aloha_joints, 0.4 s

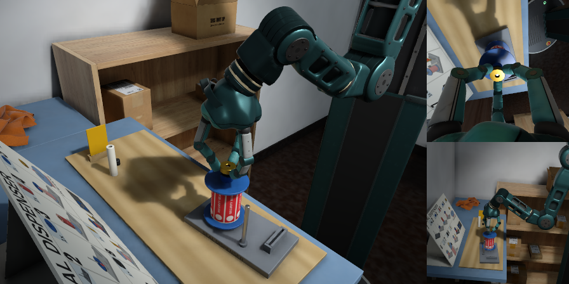R joints 20 5 115 -22 -87 -149, 407 -162 1009, -1 0 -100, -56 83 0, 24, tips 0 -20 152, 16 9 151, -20 12 152. Torso joints 842. Camera 827 84 1344, -72 -48 -51, -57 82 4
[0.344, 0.080, 2.014, -0.392, -1.510, -2.606, 0.16, 0.000, -0.020, 0.152, 0.016, 0.009, 0.151, -0.020, 0.012, 0.152, 0.842]

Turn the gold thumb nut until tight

[0.259, 0.228, 1.816, -0.766, -1.940, -1.873, 0.06, 0.000, -0.012, 0.149, 0.007, 0.004, 0.147, -0.009, 0.006, 0.147, 0.842]
